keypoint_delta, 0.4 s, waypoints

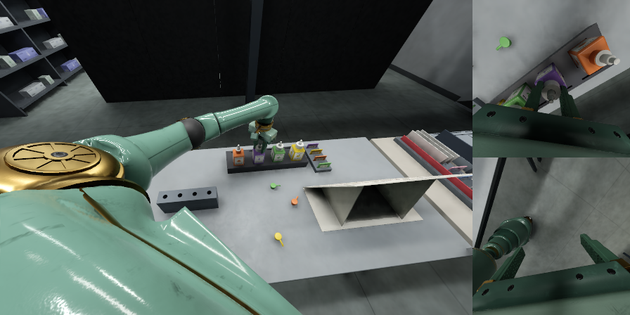R 549 197 -328, 0 100 0, 77 0 -63, 110. L 105 512 505, -1 100 1, -73 -1 68, 32. Base. Head 39 49. Camera 636, 0 75 66, 100 0 0

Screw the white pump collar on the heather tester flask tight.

R500500500 L501501499484498513510500488 B500500500 E500500
